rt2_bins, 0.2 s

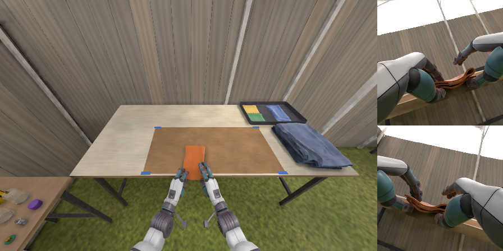R 474 -77 807, 76 39 -52, 56 0 83, 71, tips 22 50 152, 31 140 149, 6 143 153. L 473 17 808, 77 -38 -52, -56 0 -83, 20, tips 22 -49 152, 31 -86 157, 5 -93 157. Base. Head 0 42. Camera 120 0 1550, 74 0 -67, 0 -100 0

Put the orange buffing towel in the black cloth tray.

0 128 128 128 128 128 128 126 128 128 128 128 119 132 128 118 130 128 128 128 128 128 128 230 128 128 128 128 133 127 128 133 127 128 128 128 128 128
